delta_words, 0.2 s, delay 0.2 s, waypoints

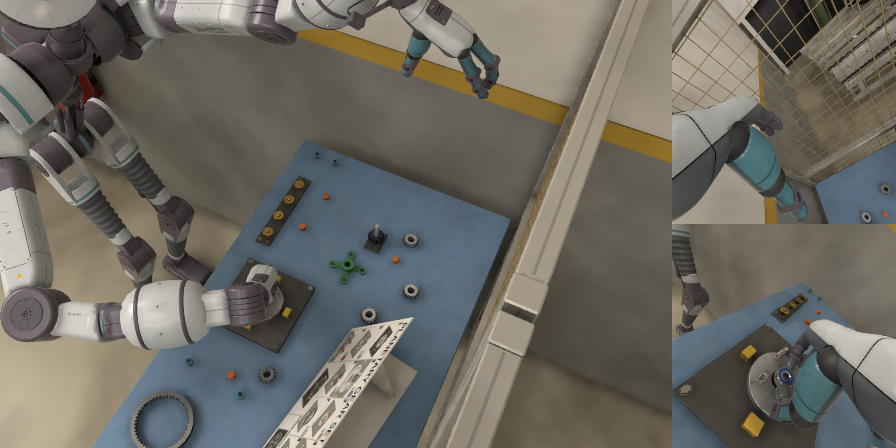R -196 1424 695, 1 100 0, 24 0 97, 14, tips 25 34 133, 26 81 135, 8 56 78. L 187 790 821, 15 98 10, -90 10 43, 119, tips 21 14 152, 30 -130 154, 6 -130 154. Camera 1458, -1 84 54, 100 1 0

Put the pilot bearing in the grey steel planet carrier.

R down 8 tipaway 1 close 14t499507497i502491496m500499501 L right 0
